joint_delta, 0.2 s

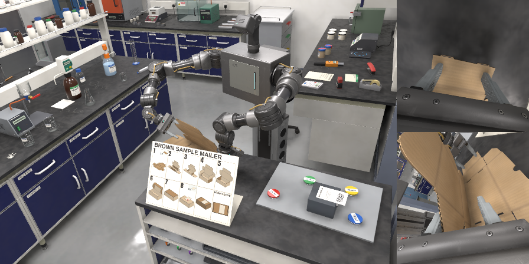R joints 84 44 -107 87 -28 55 83, 506 -156 1010, -31 87 -39, 81 2 -59, 59. L joints 91 24 -112 105 -69 -5 80, 483 177 905, 0 0 -100, 100 1 0, 80. Torso joints 797. Base. Camera 1415 1117 1995, -53 -65 -54, -73 68 -9

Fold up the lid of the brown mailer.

R484459496416482572524496 L496500498499503496495501 B500500500
